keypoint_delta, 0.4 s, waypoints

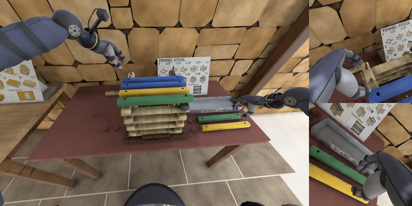R 460 427 361, 0 100 0, -8 0 100, 41, tips 15 19 124, 23 75 125, 6 75 125, -10 40 66, -21 39 60. L -162 221 493, 45 89 4, 8 0 -100, 58, tips 15 -11 124, 24 -83 125, 6 -83 125, -10 -40 66, -21 -40 60. Base. Head -1 45. Camera 569, 0 71 71, 100 0 0

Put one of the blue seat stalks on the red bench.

R491402503500500495499501504t500499500i500500500r500500500l500500500 L546496494474511509476511486t500494500i500504500m500504500r500500500l500500500 B500500500
